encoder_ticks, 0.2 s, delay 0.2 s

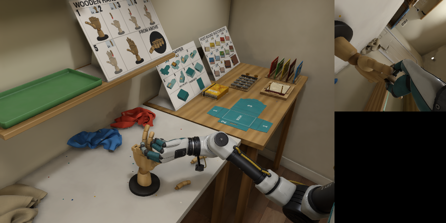R joints 16 24 106 85 -42 -143, 615 -202 194, 99 10 8, -9 100 -3, 11, tips 14 36 123, 23 62 125, 6 62 125, -10 43 56, -22 42 51. Torso joints 338. Base. Camera 112 369 761, 51 -70 -50, -81 -59 0
2235,2321,3256,3021,1568,420,11,14,36,123,23,62,125,6,62,125,-10,43,56,-22,42,51,338,0,0,2048

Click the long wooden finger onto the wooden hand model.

2235,2321,3266,3004,1563,441,0,18,60,112,21,47,119,5,50,120,-10,43,56,-22,42,50,337,0,0,2048
